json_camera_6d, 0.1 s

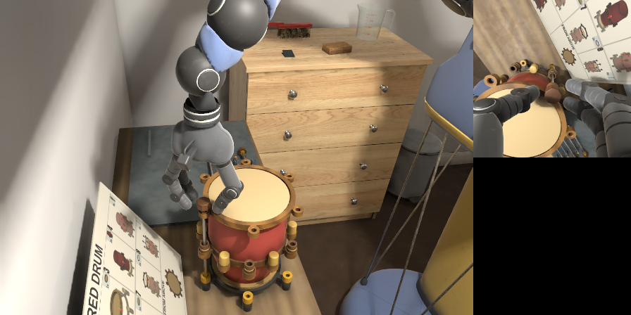R -63 81 750, -3 81 58, -93 -24 28, 38, tips 0 -31 176, 15 30 178, -15 29 178. Base. Camera 782, 3 -81 -58
{"arm": {"position": [-0.063, 0.081, 0.750], "rotation": [-0.368, 0.533, -0.762, -0.929, -0.241, 0.280], "gripper": 0.038, "thumb": [0.000, -0.031, 0.176], "index": [0.015, 0.030, 0.178], "middle": [-0.015, 0.029, 0.178]}, "base": [0.000, 0.000, 0.000]}

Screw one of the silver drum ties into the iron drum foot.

{"arm": {"position": [-0.062, 0.081, 0.751], "rotation": [-0.080, 0.578, -0.812, -0.996, -0.074, 0.045], "gripper": 0.038, "thumb": [0.000, -0.030, 0.177], "index": [0.015, 0.029, 0.178], "middle": [-0.015, 0.030, 0.178]}, "base": [0.000, 0.000, 0.000]}
